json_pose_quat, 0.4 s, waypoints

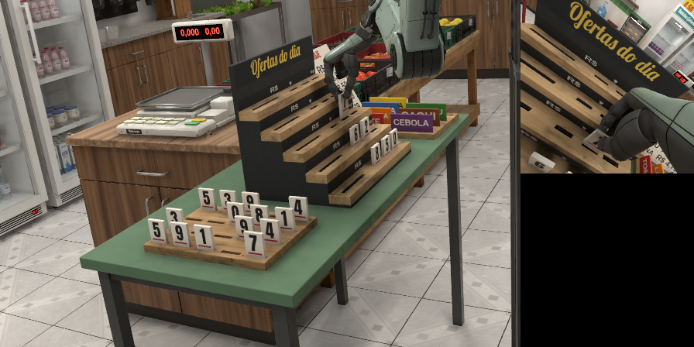R 346 -471 983, 4 1 -100, 96 -28 4, 3, tips 19 44 149, 31 66 150, 8 66 150, -13 52 67. Base. Camera 19 1319 1391, 30 -90 -32, -95 -27 -13
{"arm": {"position": [0.346, -0.471, 0.983], "rotation": [0.010, 0.799, 0.601, 0.018], "gripper": 0.003, "thumb": [0.019, 0.044, 0.149], "index": [0.031, 0.066, 0.150], "middle": [0.008, 0.066, 0.150], "ring": [-0.013, 0.052, 0.067]}, "base": [0.000, 0.000, 0.000]}

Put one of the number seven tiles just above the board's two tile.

{"arm": {"position": [0.346, -0.471, 0.980], "rotation": [0.014, 0.796, 0.606, 0.013], "gripper": 0.000, "thumb": [0.021, 0.057, 0.145], "index": [0.030, 0.060, 0.148], "middle": [0.007, 0.060, 0.147]}}
